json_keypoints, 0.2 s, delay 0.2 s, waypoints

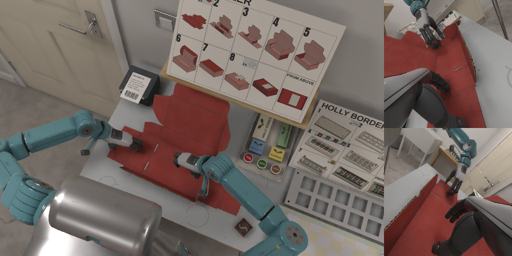R 388 -24 925, 0 3 -100, 18 98 3, 59, tips 15 10 125, 21 84 125, 4 84 125. L 375 223 877, 1 0 -100, -41 91 0, 72, tips 15 -3 124, 21 -91 125, 4 -91 125. Base. Camera 24 -215 2281, 35 17 -92, 44 -90 0
{"right": {"points": [387.3, -28.3, 1044.8, 380.8, -63.4, 923.6, 394.7, 14.5, 926.2], "thumb": [15.2, 9.7, 124.5], "index": [21.3, 83.8, 125.0], "middle": [4.0, 84.0, 125.0]}, "left": {"points": [373.5, 223.4, 996.9, 356.1, 265.6, 876.8, 393.7, 181.3, 877.1], "thumb": [15.4, -3.3, 124.5], "index": [21.1, -90.6, 125.4], "middle": [4.4, -90.6, 125.0]}, "base": [0.0, 0.0, 0.000]}

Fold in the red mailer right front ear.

{"right": {"points": [386.7, -21.9, 996.0, 380.2, -57.7, 874.9, 394.5, 20.6, 877.2], "thumb": [15.3, 9.5, 124.5], "index": [21.2, 84.0, 125.0], "middle": [4.0, 84.2, 125.0]}, "left": {"points": [373.4, 223.4, 989.0, 353.8, 266.4, 869.4, 391.0, 182.0, 868.5], "thumb": [15.1, -4.0, 124.7], "index": [20.6, -90.9, 124.9], "middle": [4.2, -92.1, 126.1]}, "base": [0.4, 0.0, 0.000]}
